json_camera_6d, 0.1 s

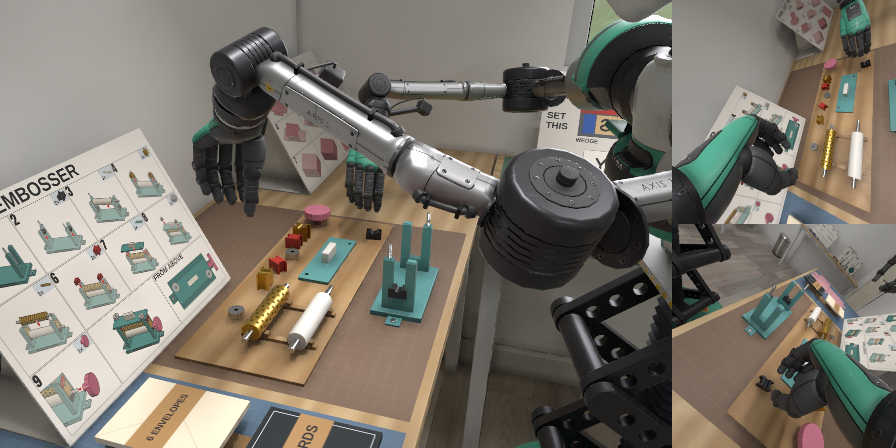R 77 -46 1225, -1 90 43, -12 42 -90, 26, tips 15 27 124, 21 68 126, 4 69 125, -12 68 122, -28 70 109. L -120 -32 808, -1 91 42, 41 38 -82, 30, tips 15 -24 124, 21 -69 125, 4 -69 125, -13 -70 121, -28 -72 110. Base. Camera 1295, 1 -91 -42
{"right": {"position": [0.077, -0.046, 1.225], "rotation": [0.993, 0.063, -0.104, -0.121, 0.423, -0.898], "gripper": 0.026, "thumb": [0.015, 0.027, 0.124], "index": [0.021, 0.068, 0.126], "middle": [0.004, 0.069, 0.125], "ring": [-0.012, 0.068, 0.122], "little": [-0.028, 0.070, 0.109]}, "left": {"position": [-0.120, -0.032, 0.808], "rotation": [0.910, -0.167, 0.379, 0.415, 0.385, -0.825], "gripper": 0.030, "thumb": [0.015, -0.024, 0.124], "index": [0.021, -0.069, 0.125], "middle": [0.004, -0.069, 0.125], "ring": [-0.013, -0.070, 0.121], "little": [-0.028, -0.072, 0.110]}, "base": [0.000, 0.000, 0.000]}

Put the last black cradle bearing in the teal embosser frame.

{"right": {"position": [0.084, -0.029, 1.221], "rotation": [0.992, 0.061, -0.110, -0.125, 0.413, -0.902], "gripper": 0.027, "thumb": [0.015, 0.026, 0.124], "index": [0.021, 0.068, 0.125], "middle": [0.004, 0.069, 0.124], "ring": [-0.012, 0.068, 0.122], "little": [-0.028, 0.070, 0.109]}, "left": {"position": [-0.120, -0.032, 0.808], "rotation": [0.910, -0.167, 0.379, 0.415, 0.384, -0.825], "gripper": 0.030, "thumb": [0.015, -0.023, 0.124], "index": [0.021, -0.069, 0.125], "middle": [0.004, -0.069, 0.125], "ring": [-0.013, -0.071, 0.121], "little": [-0.028, -0.072, 0.110]}, "base": [0.000, 0.000, 0.000]}
